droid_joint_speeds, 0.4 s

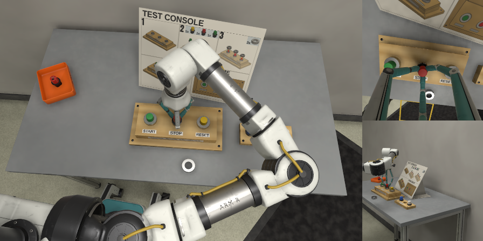R joints 96 64 -76 117 -85 102 -21, 436 -239 88, 0 0 -100, -27 -96 0, 19, tips 0 -16 199, 14 8 199, -14 8 199. Torso joints 254. Base. Camera 116 -313 871, 37 7 -93, 17 -98 0

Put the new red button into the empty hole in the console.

[-0.02, 0.00, -0.01, 0.00, -0.02, -0.02, 0.00, 0.98, 0.000, 0.000, 0.000, 0.000, 0.000, 0.000, 0.000, 0.000, 0.000, 0.000, 0.000, 0.000, 0.000]
